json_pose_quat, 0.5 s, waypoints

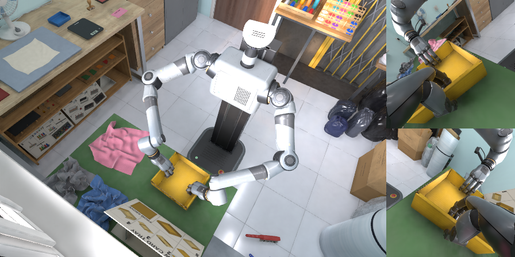R 550 -134 24, 0 -2 -100, 5 100 -2, 31, tips 17 31 123, 26 78 125, 6 78 125, -15 77 121. L 564 95 23, 0 1 -100, 9 100 1, 31, tips 17 -32 122, 26 -79 125, 6 -79 125, -15 -78 121. Base. Camera 959 192 1274, -49 -23 -84, -53 84 8
{"right": {"position": [0.550, -0.134, 0.024], "rotation": [0.000, 0.026, 1.000, -0.010], "gripper": 0.031, "thumb": [0.017, 0.031, 0.123], "index": [0.026, 0.078, 0.125], "middle": [0.006, 0.078, 0.125], "ring": [-0.015, 0.077, 0.121]}, "left": {"position": [0.564, 0.095, 0.023], "rotation": [0.001, 0.046, 0.999, 0.007], "gripper": 0.031, "thumb": [0.017, -0.032, 0.122], "index": [0.026, -0.079, 0.125], "middle": [0.006, -0.079, 0.125], "ring": [-0.015, -0.078, 0.121]}, "base": [0.000, 0.000, 0.000]}

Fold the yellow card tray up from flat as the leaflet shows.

{"right": {"position": [0.550, -0.143, 0.024], "rotation": [0.000, 0.026, 1.000, -0.006], "gripper": 0.013, "thumb": [0.017, 0.033, 0.122], "index": [0.026, 0.073, 0.124], "middle": [0.006, 0.076, 0.124], "ring": [-0.015, 0.076, 0.121]}, "left": {"position": [0.565, 0.103, 0.024], "rotation": [0.001, 0.045, 0.999, 0.008], "gripper": 0.027, "index": [0.026, -0.077, 0.125], "middle": [0.006, -0.076, 0.124], "ring": [-0.015, -0.076, 0.121]}}
